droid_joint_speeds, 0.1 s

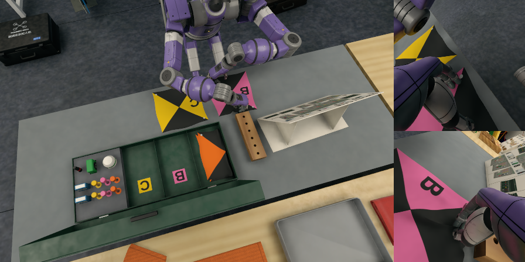R joints 103 24 -56 84 87 -79 -35, 564 3 15, 0 1 -100, 7 100 1, 1, tips 16 42 122, 21 56 124, 4 59 125, -13 54 122. L joints 117 26 -79 121 86 -73 0, 378 -50 22, 2 17 -99, 6 98 17, 72, tips 15 -4 124, 21 -91 125, 4 -90 126, -12 -91 122. Torso joints 257. Base. Camera 1042 -327 1022, -37 8 -93, 26 96 -2

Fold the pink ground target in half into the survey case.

[0.00, 0.00, 0.00, 0.00, 0.00, 0.00, 0.01, 1.00, 0.000, 0.000, 0.000, 0.000, 0.000, 0.000, 0.000, 0.000, 0.000, 0.000, 0.000, 0.000, -0.03, 0.18, 0.09, 0.13, 0.05, 0.05, -0.02, 0.47, 0.000, 0.000, 0.000, 0.000, 0.039, 0.000, 0.000, 0.044, -0.004, 0.000, 0.044, 0.000, 0.000, 0.000, 0.000, 0.00]
